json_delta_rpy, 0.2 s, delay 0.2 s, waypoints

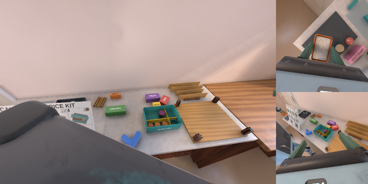R 391 -295 1244, 23 83 -50, 97 -26 1, 110. L -109 881 987, 21 35 -91, 86 -50 0, 58. Base. Camera 92 30 1445, 68 26 -68, 36 -93 0

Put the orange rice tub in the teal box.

{"right": {"position": {"x": 0.2, "y": 0.1, "z": 0.1}, "rotation": {"roll": 0.4, "pitch": 0.3, "yaw": 0.2}}, "left": {"position": {"x": 58.3, "y": 5.0, "z": 52.2}, "rotation": {"roll": -0.3, "pitch": -0.1, "yaw": -6.1}, "grip": 0.50}, "base": {"forward": -0.1, "left": 0.2, "turn_left": 0.0}}
